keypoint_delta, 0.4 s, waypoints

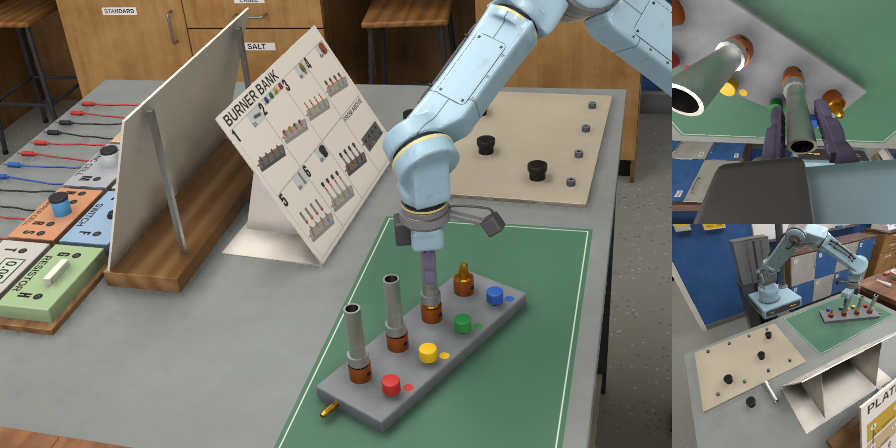R 49 747 1074, 0 100 0, 1 0 100, 31. Base. Camera 860, -6 52 85, 99 11 0

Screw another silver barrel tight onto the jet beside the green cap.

R506500501522500506477500496
